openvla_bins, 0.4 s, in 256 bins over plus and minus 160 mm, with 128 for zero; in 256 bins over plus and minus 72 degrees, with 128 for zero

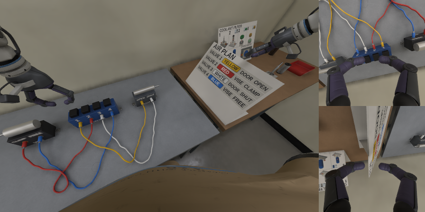R 435 -241 519, -38 15 91, -89 22 -41, 30, tips 0 -24 130, 0 23 130. L -358 -5 389, 0 58 82, -98 14 -10, 30, tips 0 23 130, 0 -23 131. Base. Head -10 54. Camera 568, 0 -58 -81

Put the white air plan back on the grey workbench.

116 130 161 128 128 128 61 128 128 128 128 128 128 128 128 128 128 128 128 60 128 128 128 128 128 128 128 128 128 128 128
